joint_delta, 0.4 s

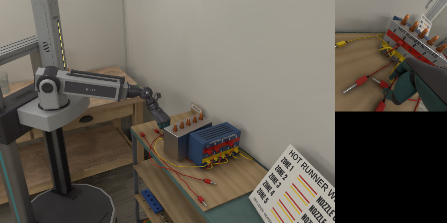R joints -33 78 12 -28 -53 66, 564 270 901, 1 13 -99, 95 -31 -3, 12, tips 15 26 122, 15 69 123, 6 37 87, -8 32 78, -18 32 70. Torso joints 704. Base. Camera 1206 -1182 1884, -35 80 -48, 92 40 1

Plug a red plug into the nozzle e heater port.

R502482499492529506499t500500500i500500500m500500500r500500500l500500500 B500500500
